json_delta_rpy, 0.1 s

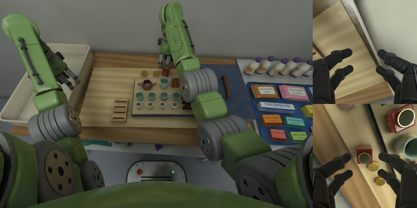R 655 -55 107, 0 0 -100, -92 40 0, 50, tips 18 -33 147, 18 33 147, -18 33 147, -18 -33 147. L 487 399 160, 0 -1 -100, 51 86 -1, 46, tips 18 30 146, 18 -31 147, -18 -31 147, -18 31 147. Base. Head 0 62. Camera 99 1 683, 47 0 -88, 0 -100 0

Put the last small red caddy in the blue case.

{"right": {"position": {"x": 0.4, "y": -1.1, "z": -13.8}}}
